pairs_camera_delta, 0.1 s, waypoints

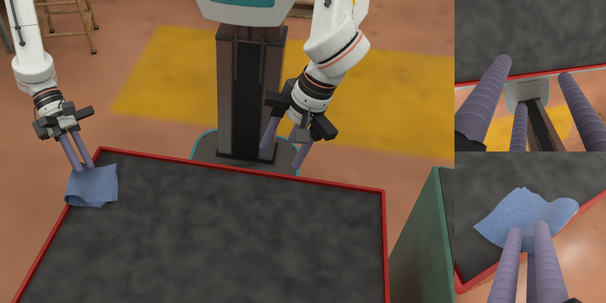R -327 37 1034, 45 89 -2, -12 4 -99, 19. L 112 -5 901, -25 67 70, -97 -17 -19, 67. Camera 1766, 0 -69 -72

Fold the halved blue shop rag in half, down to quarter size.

R: position x=-6 y=+1 z=+4 rotation rx=+0.0 ry=+0.4 rz=-1.0 grip=-10 | L: position x=+0 y=-1 z=+0
